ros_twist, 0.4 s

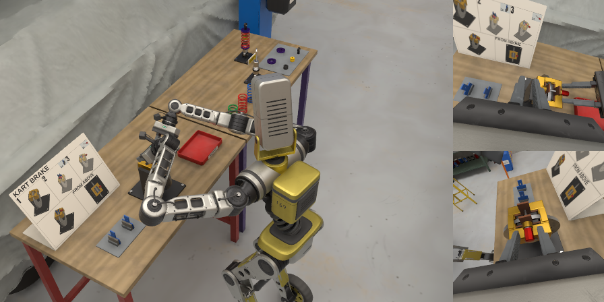R 552 155 209, -17 75 -64, 98 22 0, 35. L 500 278 290, 73 17 -67, 22 -97 0, 16. Base. Camera -709 1066 1597, 50 -54 -68, -74 -67 -2

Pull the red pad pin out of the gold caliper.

right_twist: {linear: {x: 0.000, y: 0.001, z: -0.001}, angular: {x: 0.00, y: 0.00, z: 0.00}}
right_gripper: {position: 0.001}
left_twist: {linear: {x: 0.000, y: 0.000, z: 0.000}, angular: {x: 0.00, y: 0.00, z: 0.00}}
left_gripper: {position: 0.016}
cmd_vel: {linear: {x: 0.000, y: 0.000}, angular: {z: 0.000}}
